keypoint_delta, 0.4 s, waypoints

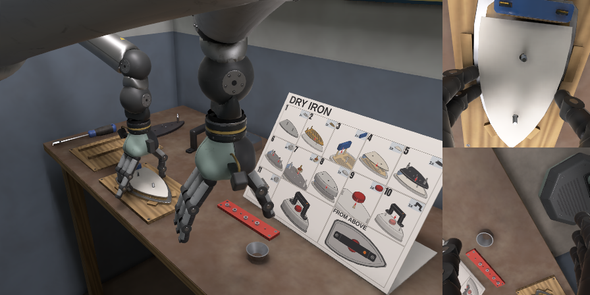R 5 362 499, 0 100 0, -96 0 -27, 126, tips 0 -75 145, 23 74 147, 0 74 147, -23 74 147. L -211 513 880, 1 100 0, 73 -1 69, 85, tips 0 54 145, 23 -50 147, 0 -48 147, -23 -94 137. Base. Camera 550, 0 43 90, 100 1 0

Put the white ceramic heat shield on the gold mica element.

R500500500t500500500i500500500m500500500r500500500 L500500500505500504495500496t500503500i500496500m500495500r500497497 B500500500
